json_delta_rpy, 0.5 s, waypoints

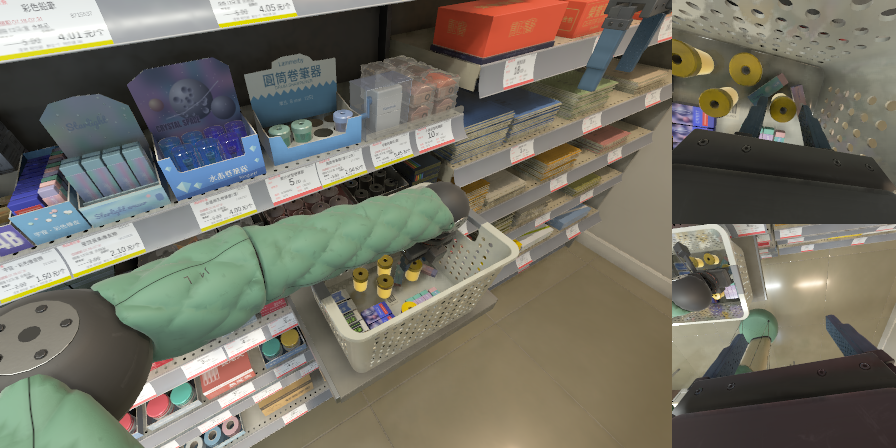R 574 -493 1376, 0 0 -100, 0 -100 0, 110. L 690 -284 992, 23 -10 -97, -14 -99 7, 45. Camera 417 97 1533, 61 -39 -69, -58 -81 -5

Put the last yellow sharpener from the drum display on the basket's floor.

{"left": {"position": {"x": -10.8, "y": 17.2, "z": 196.2}, "rotation": {"roll": 2.9, "pitch": 0.9, "yaw": 0.0}}}
